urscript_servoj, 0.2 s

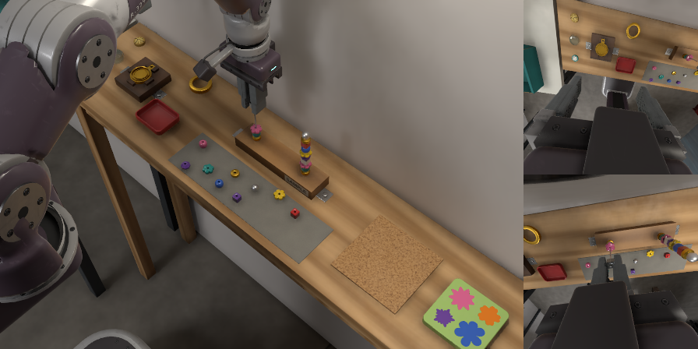R joints -14 65 6 75 0 34 12, 535 -71 127, 0 0 -100, 5 -100 0, 13. L joints 0 36 12 94 0 37 0, 490 188 258, 0 0 -100, 0 -100 0, 94. Torso joints 906. Base. Camera -2 -655 976, 41 44 -80, 69 -72 -5
servoj([-0.2442, 1.1354, 0.1006, 1.3054, -0.0054, 0.5983, 0.2015]) # right
rq_move(220) # right
servoj([-0.0035, 0.6299, 0.2180, 1.6405, -0.0018, 0.6527, 0.0048]) # left
rq_move(0) # left
set_torso([0.906])
set_base([0.000, 0.000, 0.0000])

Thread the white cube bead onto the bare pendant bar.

servoj([-0.2451, 1.1996, 0.1104, 1.2604, -0.0056, 0.5657, 0.2026]) # right
rq_move(255) # right
set_base([0.000, 0.000, -0.0003])
